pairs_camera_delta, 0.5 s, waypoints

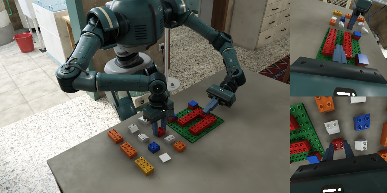R 56 131 887, 7 84 54, -79 37 -49, 30. L 251 60 939, -70 68 -23, -62 -41 67, 0. Base. Camera 626, -4 -83 -56

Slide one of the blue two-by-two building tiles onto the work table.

R: position x=+0 y=-3 z=-3 rotation rx=+0.1 ry=+0.0 rz=+0.0 grip=+14 | L: position x=+1 y=+10 z=+8 rotation rx=+0.7 ry=+0.0 rz=-0.1 | base forward=-1 left=+0 turn_left=+0.0
